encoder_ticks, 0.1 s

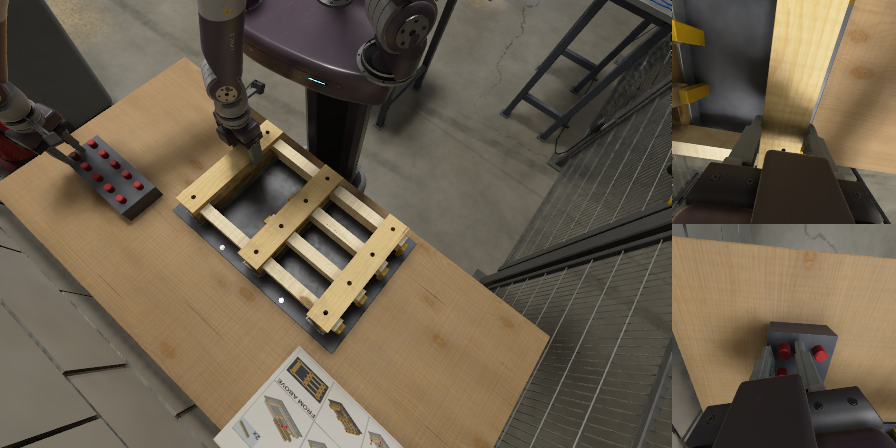R joints 27 69 0 71 0 40 59, 514 -424 67, -1 1 -100, -100 -5 0, 31. L joints -43 28 34 103 0 15 31, 306 -43 101, 0 0 -100, -20 -98 0, 57. Torso joints 792. Base. Camera 616 317 768, -34 -10 -93, -46 88 7
2360,2832,2048,2855,2050,2508,2725,31,1556,2368,2438,3218,2051,2214,2404,57,792,0,0,2048

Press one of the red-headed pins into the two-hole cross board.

2359,2840,2049,2850,2050,2503,2725,31,1556,2367,2438,3218,2052,2215,2403,47,792,0,0,2048
